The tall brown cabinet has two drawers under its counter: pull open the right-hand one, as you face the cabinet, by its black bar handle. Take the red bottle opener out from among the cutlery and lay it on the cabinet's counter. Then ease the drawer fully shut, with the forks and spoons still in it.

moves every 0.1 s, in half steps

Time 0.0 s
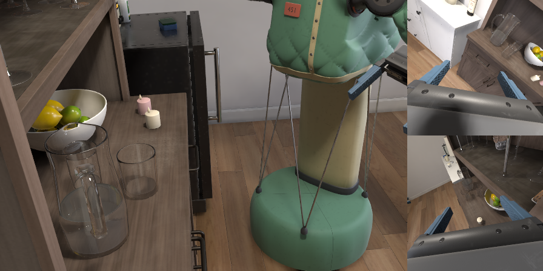C529 R458541536476544413404503528110e416553690 L573585417423550461448483584110e703638480

R500498504 L500496502
L492502510496504500500
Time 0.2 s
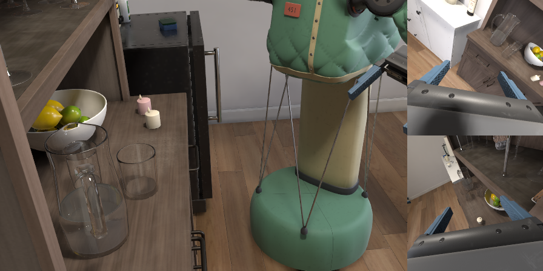C529 R458541536476544413404503528110e416553691 L573586418422550462448484584110e703638480

L482512524490512500500
L469524538482520498500
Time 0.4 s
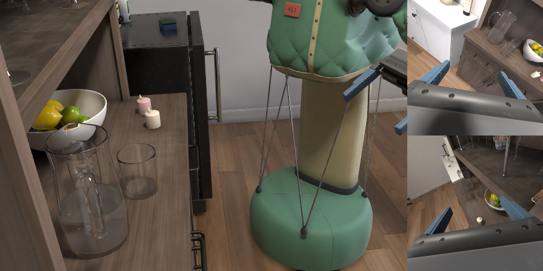C529 R458541536476544413404503528110e416553691 L570588421420548464453488587110e703639481

L457534549476526498500
L449542559474530498500
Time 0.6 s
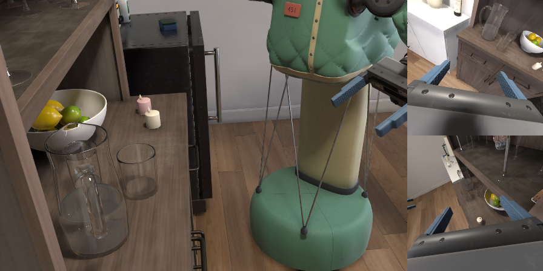C529 R458541536476544413404503528110e416553691 L565592426417546468462497593110e703642483

L443548567470534498500
L439550571468538498500
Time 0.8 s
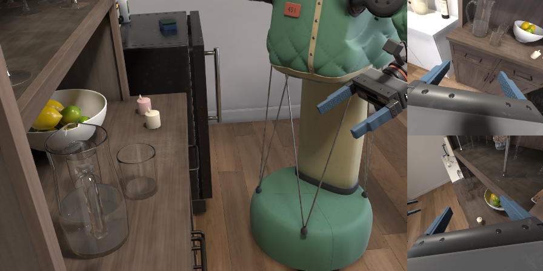C529 R458541536476544413404503528110e416553691 L558598434414543474475509596110e703645485

L439550571468538498489
L441552571468538498500e480528510
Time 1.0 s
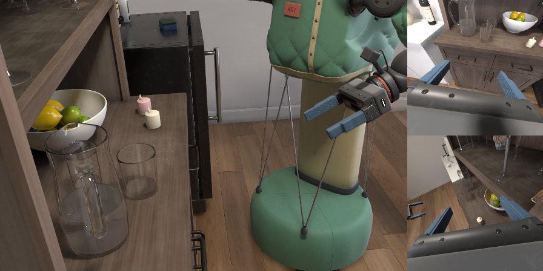C529 R458541536476544413404503528110e416553691 L552604441411541481489521597106e702647487

L441554573468538498476
L441552573468538498500
